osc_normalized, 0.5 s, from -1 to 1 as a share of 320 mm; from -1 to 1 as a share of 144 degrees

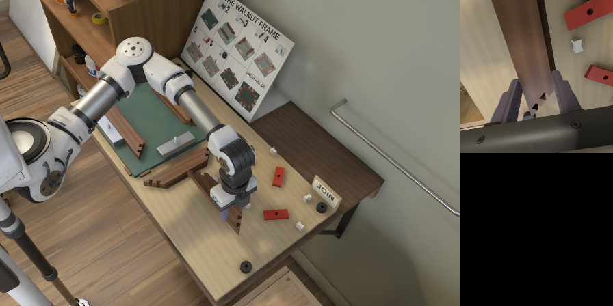R 620 -233 92, 0 -1 -100, 100 3 0, 42. Base. Camera 260 -658 1028, 39 49 -78, 82 -58 5

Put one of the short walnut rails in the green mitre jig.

[0.064, 0.315, 0.100, 0.002, 0.000, 0.182, 0.43, 0.000, 0.000, 0.000]
